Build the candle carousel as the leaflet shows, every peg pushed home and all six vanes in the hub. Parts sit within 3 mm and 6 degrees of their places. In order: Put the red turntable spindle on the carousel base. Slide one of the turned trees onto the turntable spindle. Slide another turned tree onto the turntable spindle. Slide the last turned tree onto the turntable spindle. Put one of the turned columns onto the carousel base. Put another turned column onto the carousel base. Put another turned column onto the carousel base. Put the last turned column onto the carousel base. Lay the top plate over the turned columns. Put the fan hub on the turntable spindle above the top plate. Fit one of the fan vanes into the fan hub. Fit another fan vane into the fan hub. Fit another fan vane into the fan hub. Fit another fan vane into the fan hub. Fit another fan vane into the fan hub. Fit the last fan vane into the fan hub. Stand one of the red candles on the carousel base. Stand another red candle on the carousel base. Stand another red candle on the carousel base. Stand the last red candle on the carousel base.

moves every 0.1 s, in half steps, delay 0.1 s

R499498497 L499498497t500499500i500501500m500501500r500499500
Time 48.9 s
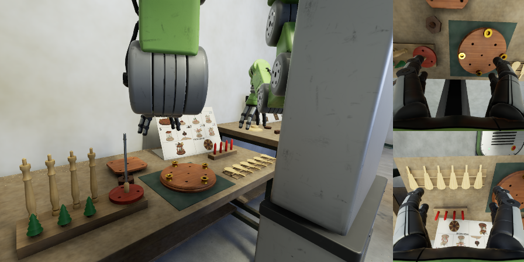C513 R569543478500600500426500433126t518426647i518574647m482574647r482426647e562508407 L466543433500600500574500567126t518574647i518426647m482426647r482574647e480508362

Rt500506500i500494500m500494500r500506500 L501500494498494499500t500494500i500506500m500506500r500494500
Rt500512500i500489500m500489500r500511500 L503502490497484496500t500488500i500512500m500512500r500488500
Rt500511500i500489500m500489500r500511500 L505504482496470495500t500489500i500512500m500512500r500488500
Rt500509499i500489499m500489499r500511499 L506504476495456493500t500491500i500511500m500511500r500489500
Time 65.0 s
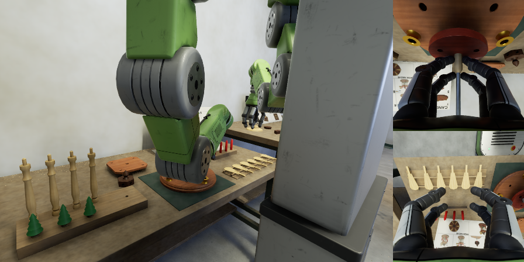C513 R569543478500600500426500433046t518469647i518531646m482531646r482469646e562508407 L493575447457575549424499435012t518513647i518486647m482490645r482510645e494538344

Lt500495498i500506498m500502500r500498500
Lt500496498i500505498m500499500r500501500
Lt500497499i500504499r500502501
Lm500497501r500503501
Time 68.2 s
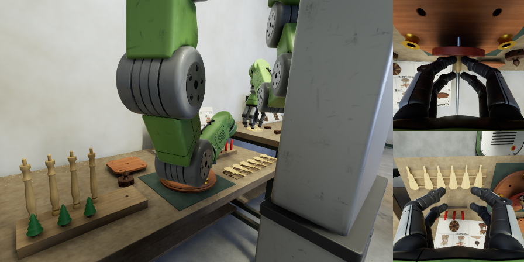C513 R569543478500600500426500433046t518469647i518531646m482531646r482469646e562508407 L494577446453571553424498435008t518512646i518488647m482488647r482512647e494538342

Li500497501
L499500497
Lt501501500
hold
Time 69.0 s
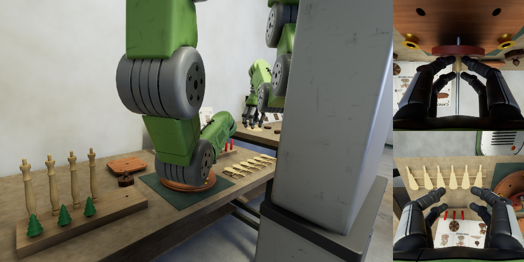C513 R569543478500600500426500433046t518469647i518531646m482531646r482469646e562508407 L494577446453571552424498435010t519513647i518487647m482488647r482512647e494538342

hold
Li500500499
hold
hold
hold
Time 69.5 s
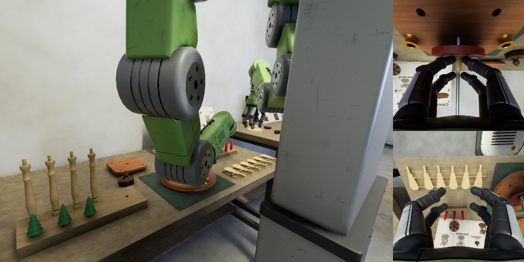C513 R569543478500600500426500433046t518469647i518531646m482531646r482469646e562508407 L494577446453571552424498435011t519513647i518487646m482488647r482512647e494539342

Li500500501
hold
Lt500499501i500501501
hold
Lt500499500
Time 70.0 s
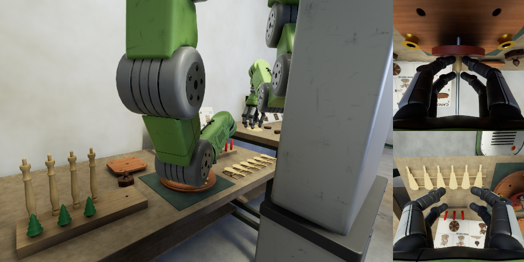C513 R569543478500600500426500433046t518469647i518531646m482531646r482469646e562508407 L494577446453571552424498435010t518513647i518487647m482488647r482512647e494538342

L499500497502500501500
L501500494505500503500
L504500489511500504500
L507500483518500508500
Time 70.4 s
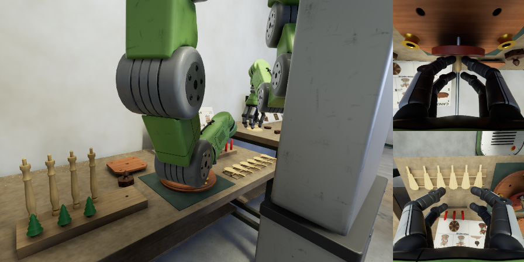C513 R569544479500600500426500433046t518469647i518531646m482531646r482469646e562508407 L494577446452569554424498435009t518512647i518488647m482488647r482512647e494539340

L507500479524500511500
L507500479524500511500
L505500482520500509500
L504500489514500508500
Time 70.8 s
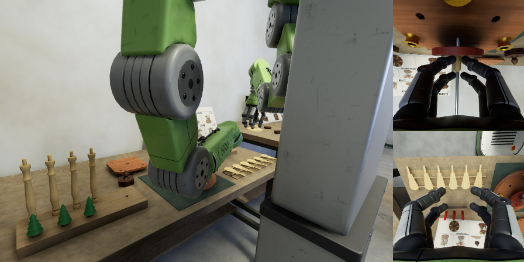C513 R569543478500600500426500433046t518469647i518531646m482531646r482469646e562508407 L495577443448557564424503435009t518512647i518488647m482488647r482512647e492541334

L505500491510500506500
hold
hold
L499498497
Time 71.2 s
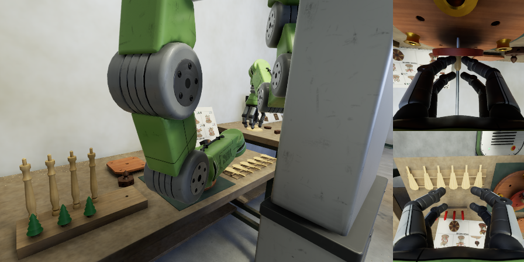C513 R569544478500600500426500433046t518469647i518531646m482531646r482469646e562508407 L496577441446551567424505435009t518512647i518488647m482488647r482512647e492541333

hold
hold
Lt500501500i500499500
Lt500506500i500494500m500494500r500506500
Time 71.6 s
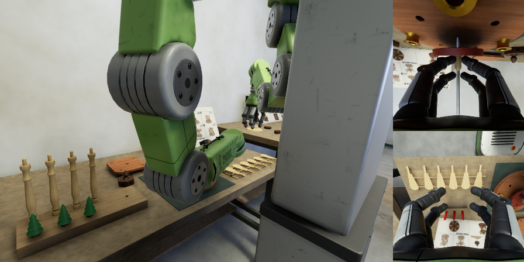C513 R569543478500600500426500433046t518469647i518531646m482531646r482469646e562508407 L496577441446551567424505435009t518512647i518488647m482488647r482512647e492541333

Lt500512500i500488500m500488500r500512500
L502500497498502499500t500510500
L502502497497502498500
L502502497495502497500
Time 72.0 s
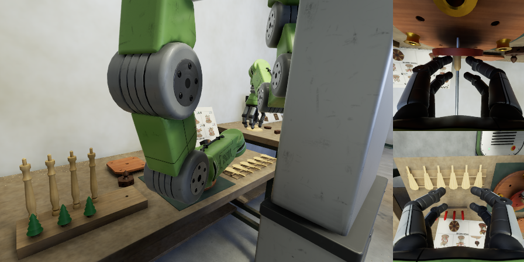C513 R569544478500600500426500433046t518469647i518531646m482531646r482469646e562508407 L496577441447552567424504436029t518523647i518478647m482478647r482522647e492541332

L502502497494502499500
L505502496494502499500
L505502496495502497500
L504502497493504496500
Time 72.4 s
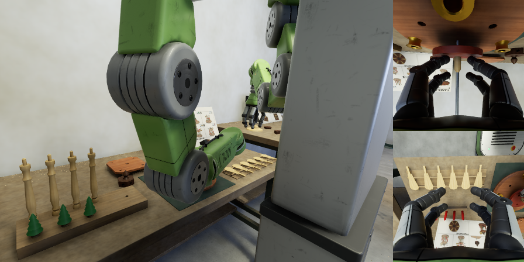C513 R569543478500600500426500433046t518469647i518531646m482531646r482469646e562508407 L497578441448555565423503436032t518524647i518476647m482476647r482524647e492541333

L502502497493504496500
L502502497494502499500
L502502497494502499500
L504502497
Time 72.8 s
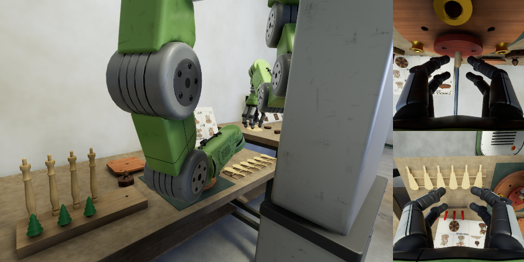C513 R569543478500600500426500433046t518469647i518531646m482531646r482469646e562508407 L498579441450559563422501438032t518524647i518476647m482476647r482524647e492541333

L502500497497500498500
hold
hold
hold
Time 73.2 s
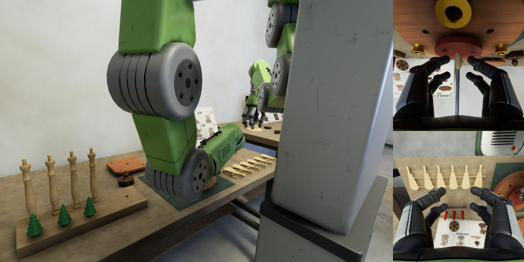C513 R569543478500600500426500433046t518469647i518531646m482531646r482469646e562508407 L498579440451561562421500438032t518524647i518476647m482476647r482524647e492541334

hold
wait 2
L493500508498502499500
L487502516496504495500
L482502520494504494500
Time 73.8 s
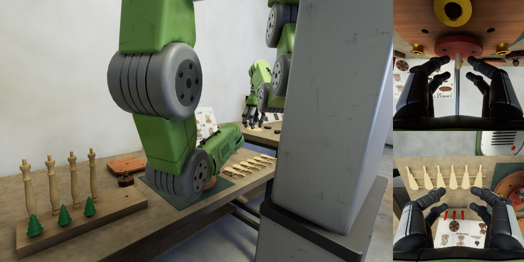C513 R569543478500600500426500433046t518469647i518531646m482531646r482469646e562508407 L497580442453563562421500439032t518524647i518476647m482476647r482524647e492540334

L481502522494504494500
L483502518495504497500
L488502514497504498500
hold
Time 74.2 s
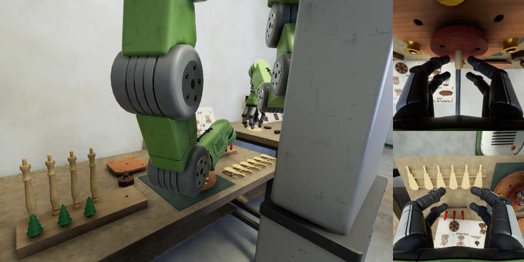C513 R569543479500600500426500433046t518469647i518531646m482531646r482469646e562508407 L494581446456566560419500441032t518524647i518476647m482476647r482524647e492540337

L497498501
L499498497
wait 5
Lt500494500i500507500m500506500r500494500
Lt500489500i500512500m500511500r500488500
